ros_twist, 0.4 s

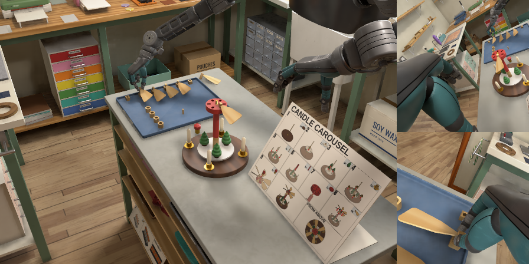R 498 -588 51, 0 22 -98, 100 0 0, 0, tips 15 38 124, 16 57 126, 7 44 71, -10 40 63. L 400 344 461, 7 -16 -98, -40 90 -18, 96, tips 15 12 123, 21 -106 124, 4 -106 125, -13 -107 122. Base. Camera 1013 968 956, -38 -72 -58, -88 47 -1

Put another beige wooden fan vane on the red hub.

right_twist: {linear: {x: -0.014, y: 0.102, z: 0.096}, angular: {x: 0.02, y: -0.01, z: 0.27}}
right_gripper: {position: 0.000}
right_thumb: {thumb_x: 0.002, thumb_y: 0.000, thumb_z: -0.001}
right_index: {index_x: 0.000, index_y: 0.000, index_z: 0.000}
right_middle: {middle_x: 0.000, middle_y: 0.001, middle_z: -0.012}
right_ring: {ring_x: 0.000, ring_y: 0.003, ring_z: -0.009}
left_twist: {linear: {x: 0.000, y: 0.000, z: 0.000}, angular: {x: 0.00, y: 0.00, z: 0.00}}
left_gripper: {position: 0.096}
left_thumb: {thumb_x: 0.000, thumb_y: 0.000, thumb_z: 0.000}
left_index: {index_x: 0.000, index_y: 0.000, index_z: 0.000}
left_middle: {middle_x: 0.000, middle_y: 0.000, middle_z: 0.000}
left_ring: {ring_x: 0.000, ring_y: 0.000, ring_z: 0.000}
cmd_vel: {linear: {x: 0.000, y: 0.000}, angular: {z: 0.000}}
